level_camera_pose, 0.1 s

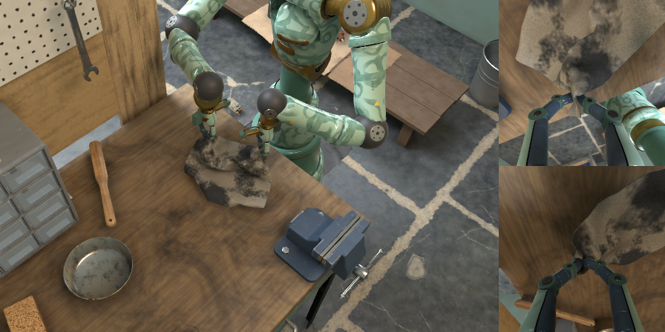R -54 972 791, -5 100 1, 68 4 -73, 0, tips 0 -4 97, 0 6 97. L 85 984 763, -7 100 3, -33 -5 94, 0, tips 0 -1 95, 0 -12 95. Camera 1904, 5 81 58, 100 -6 0
R487743448495600501568504427000t500500500i500500500 L521746441493600503467495594000t500500500i500500500

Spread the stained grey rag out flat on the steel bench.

R487741448495600501568504427000t500516491i500477487 L521744441493600503467495594000t500486490i500522489
